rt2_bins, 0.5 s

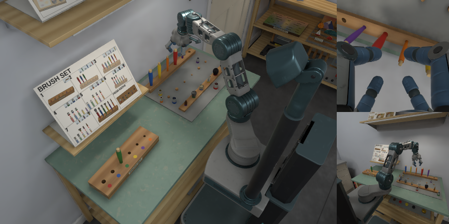R 662 -313 222, 32 -18 -93, 50 86 0, 56, tips 0 -37 157, 37 0 157, 0 37 157, -38 0 157. Base. Camera -86 751 1184, 39 -52 -76, -80 -60 0

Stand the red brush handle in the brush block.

0 162 85 109 128 129 115 167 128 128 128 128 128 128 128 128 128 128 128 128 128 128 128
